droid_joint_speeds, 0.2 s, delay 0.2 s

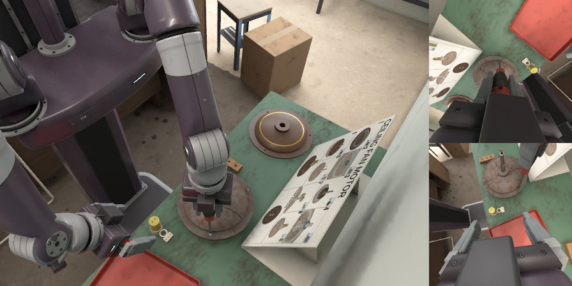R joints 22 14 59 88 51 45 -154, 369 -183 206, 4 58 -82, 100 -7 0, 94. L joints -31 42 26 71 0 41 -26, 469 -52 208, 0 0 -100, -84 -55 0, 33. Torso joints 864. Base. Camera 676 -288 865, -38 47 -80, 78 63 0

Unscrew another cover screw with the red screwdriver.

[0.00, 0.00, 0.00, 0.00, 0.00, 0.00, 0.00, 0.00, -0.01, -0.03, 0.02, 0.03, 0.00, -0.02, -1.48, 0.75, 0.000, 0.000, 0.000, 0.00]
